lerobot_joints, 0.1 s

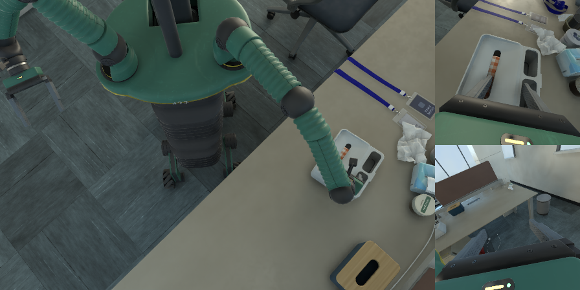R joints 94 14 -3 131 52 80 37, 238 -433 358, 81 30 -50, 30 -95 -9, 110. L joints 31 77 4 50 140 -71 128, 458 576 95, -43 39 -82, 67 74 0, 79. Torso joints 679. Base. Camera 751 133 1432, -31 -2 -95, 9 99 -5
{"right_j1.pos": 94.1, "right_j2.pos": 14.0, "right_j3.pos": -2.8, "right_j4.pos": 131.0, "right_j5.pos": 52.3, "right_j6.pos": 79.9, "right_j7.pos": 36.7, "right_grip.pos": 100, "left_j1.pos": 30.6, "left_j2.pos": 76.6, "left_j3.pos": 4.4, "left_j4.pos": 50.4, "left_j5.pos": 140.1, "left_j6.pos": -71.2, "left_j7.pos": 128.5, "left_grip.pos": 72, "t1.pos": 679.5, "forward.pos": 0.0, "left.pos": 0.0, "turn_left.pos": 0.0}

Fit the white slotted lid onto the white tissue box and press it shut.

{"right_j1.pos": 94.1, "right_j2.pos": 14.1, "right_j3.pos": -2.8, "right_j4.pos": 130.9, "right_j5.pos": 52.3, "right_j6.pos": 80.0, "right_j7.pos": 36.7, "right_grip.pos": 100, "left_j1.pos": 30.8, "left_j2.pos": 73.0, "left_j3.pos": 4.7, "left_j4.pos": 53.5, "left_j5.pos": 140.1, "left_j6.pos": -71.8, "left_j7.pos": 128.3, "left_grip.pos": 72, "t1.pos": 679.6, "forward.pos": 0.0, "left.pos": 0.0, "turn_left.pos": 0.0}
